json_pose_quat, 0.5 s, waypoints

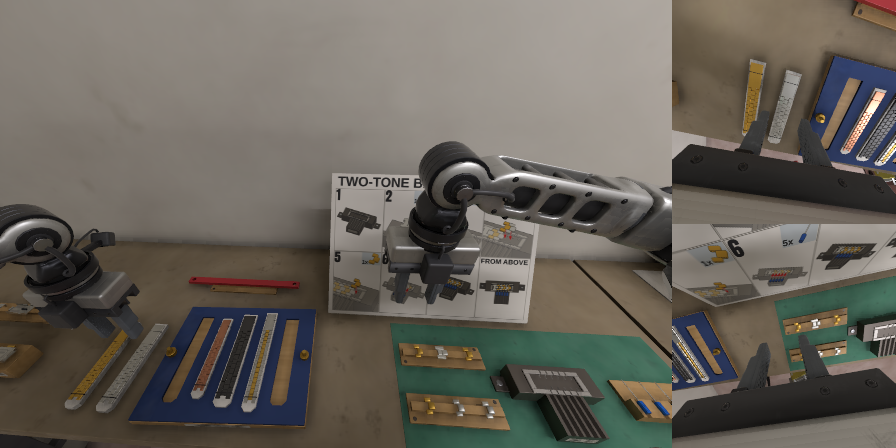R 319 -229 151, 0 0 -100, -35 -94 0, 39. L 457 248 86, 0 0 -100, -35 -94 0, 40. Base. Camera 123 -28 476, 76 -26 -59, -32 -95 0
{"right": {"position": [0.319, -0.229, 0.151], "rotation": [0.002, -0.984, 0.178, -0.001], "gripper": 0.039}, "left": {"position": [0.457, 0.248, 0.086], "rotation": [0.001, 0.984, -0.177, -0.002], "gripper": 0.040}, "base": [0.000, 0.000, 0.000]}

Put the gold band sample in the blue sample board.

{"left": {"position": [0.476, 0.297, 0.072], "rotation": [-0.001, 0.984, -0.177, -0.001]}}
